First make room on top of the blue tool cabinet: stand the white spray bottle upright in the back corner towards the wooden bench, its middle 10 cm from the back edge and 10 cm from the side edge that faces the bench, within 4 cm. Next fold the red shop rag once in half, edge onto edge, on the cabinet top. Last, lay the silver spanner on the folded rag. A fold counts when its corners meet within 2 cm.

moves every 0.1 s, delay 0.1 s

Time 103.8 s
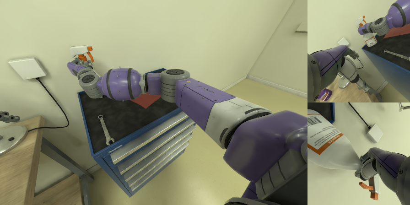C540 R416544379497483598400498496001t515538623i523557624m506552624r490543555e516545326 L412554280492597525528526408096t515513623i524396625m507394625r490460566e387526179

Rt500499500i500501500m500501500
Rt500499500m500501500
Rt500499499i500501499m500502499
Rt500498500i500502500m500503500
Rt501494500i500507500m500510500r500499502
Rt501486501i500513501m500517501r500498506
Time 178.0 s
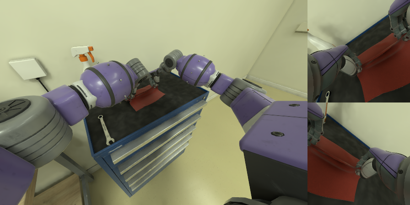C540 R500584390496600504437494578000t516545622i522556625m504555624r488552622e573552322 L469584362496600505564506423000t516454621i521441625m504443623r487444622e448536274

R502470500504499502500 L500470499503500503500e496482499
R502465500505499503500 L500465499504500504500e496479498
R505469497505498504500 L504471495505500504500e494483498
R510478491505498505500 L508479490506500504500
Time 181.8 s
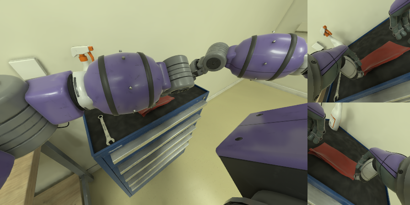C540 R525571362490599511435486575019t515530624i521564626m504564626r488564622e606519295 L494571333491599511563515424019t515470624i521437625m504437625r487436622e446527274

hold
hold
Rt500498501i500503501m500498499
Rt500488502i499515502m501489490r500493496
Rt500473502i497530501m502479472r502478480
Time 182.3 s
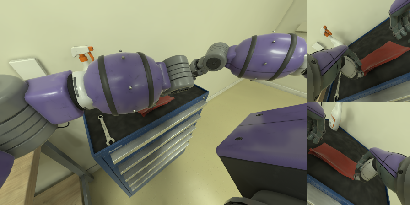C540 R525571362490599511435486575022t515527625i521568627m504560623r488563621e606519295 L494571333491599511563514424019t515470624i521437625m504437625r487436622e446527274

Rt500464499i495535498m502482457r502476462
Rt500469497i495527496m502492462r503485454
Rm501499480r501497466
Rm500500494r500500485
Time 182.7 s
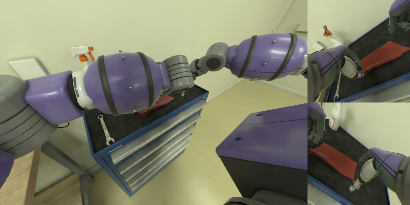C540 R525571362490599511435486575065t515492624i516603625m506543579r490539577e606519295 L494571333491599511563514424019t515470624i521437625m504437625r487436622e446527274

Rm500501496r500500495
Rm500501497r500501497
hold
hold
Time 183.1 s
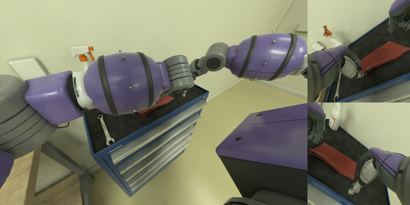C540 R525571362490599511435486575071t515488623i515605624m506544575r490541566e606519295 L494571333491599511563514424019t515470624i521437625m504437625r487436622e446527274

hold
R499500500t500502501i500499500 L498499499
R492500496500496499500t500511502i500494502 L490497495e489493497
R484499491500492499500t500516501i500489501 L479493490e478484493
R476499486499488498500t500514499i500485498 L467489483e467481488
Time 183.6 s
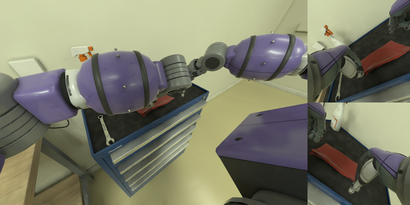C540 R522571360491599510431486571059t515497625i515599626m506544575r490541566e605521296 L489570331491599511563515424019t515470624i521437625m504437625r487436622e441524272

R470499483499484498500t500509494 L460486478e460477482
R467500482500483498500t500509488i500490489 L457486477e458480478
R467500482500483499500t501511484i501489484 L457486477e458486475
R467501482500482499500t501510487i501489486 L456485476e459489472
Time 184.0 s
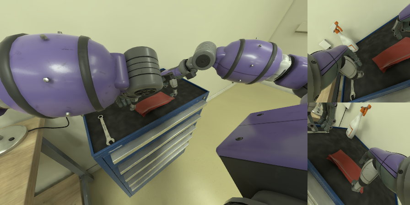C540 R508571352491599507415489552036t516512614i515581615m506544575r490541566e600533305 L471564321491599512563515424019t515470624i521437625m504437625r487436622e423516263

R467501482500482498500t501511493i501490493 L455484476e459491468
R466502481500482498500t501510498i501490499 L455485476e462494466
R467502482499483498500t500501500i500497500 L456486477e464496464
R467504481499482498500t500502499i501495498m500500498r500500498 L455486476e466497460
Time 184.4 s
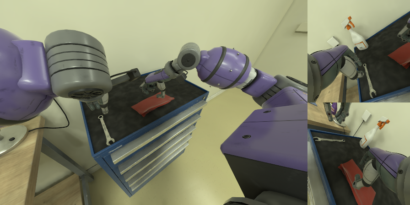C540 R495572345492600505405491530019t517523607i517570608m506544575r490541566e592545312 L454558312491599512563515424019t515470624i521437625m504437625r487436622e410514252

R466504481500482498500i500498500m499500500r500499500 L456485476499500500500e468498457
R466504481500483498500 L458485477
R466505481500482498500t501504500i500499501m500500501r500500501 L460488479
R468505482500483499500t501503499i501496498m500500499r500500499 L469490484
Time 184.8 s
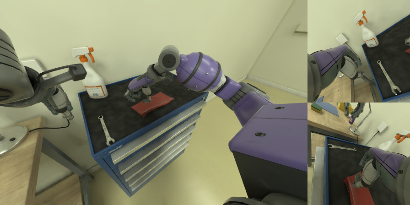C540 R479574335495600503400495500017t517524606i517568608m506543574r490540566e572556321 L433552301491599511563514424019t515470624i521437625m504437625r487436622e393514229

R467506481499483499500t500501501i500499500m501500500r500501500 L479493489
R467507481499482498500t500501500i500498499 L490496495
R466507481500482498500i500502501m500500501r500500501
R466508481500483499500t500501500i500501500 L499500500
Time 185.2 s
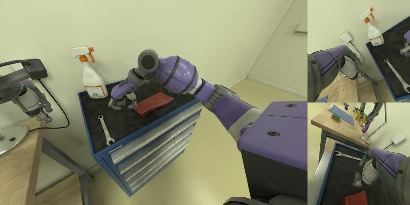C540 R464577327497600501404497473014t517526606i517566607m507543574r490541566e554561325 L427550298491599511563514424019t515470624i521437625m504437625r487436622e391515223

R468508482500483499500
R469508482500483498500
R471508483500485498500
R476506487500488499500
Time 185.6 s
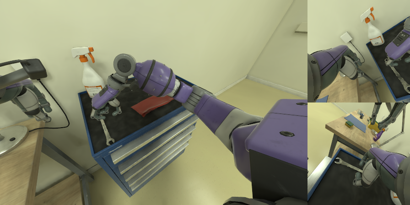C540 R451581319500600500413500450014t517527606i517567607m506543574r490540566e537562326 L427550298491599511563514424019t515470624i521437625m504437625r487436622e391515223

R484505491500492500500
R492502496500496500500
R498501499 L501500500
hold
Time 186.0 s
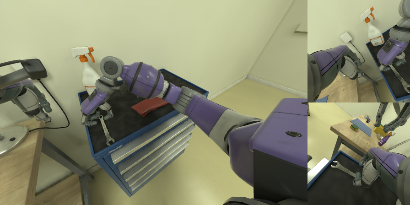C540 R446582317500600500418500443014t517527606i517567607m506543574r490540566e531562325 L427550298491599511563514424019t515470624i521437625m504437625r487436622e391515223

hold
hold
R500509500
R501519500500499500500
R501524500
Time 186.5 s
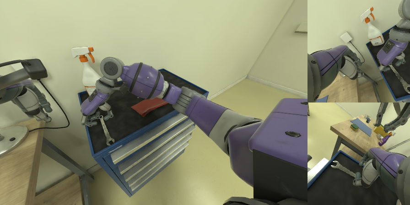C540 R446584316500600500418500443014t517527606i517567607m506543574r490540566e531563325 L427550298491599511563514424019t515470624i521437625m504437625r487436622e391515223

R501524500500499500500
R500519500
R500513500
R500506500
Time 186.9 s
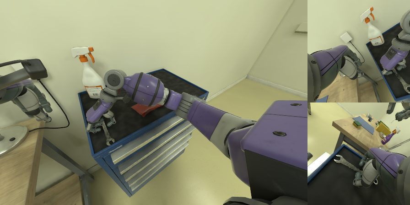C540 R446594316500600500419500442014t517527606i517567607m506543574r490540566e533568323 L427550298491599511563514424019t515470624i521437625m504437625r487436622e391515223

hold
hold
Rt500503500i500498500
Rt500505500i500495500
hold
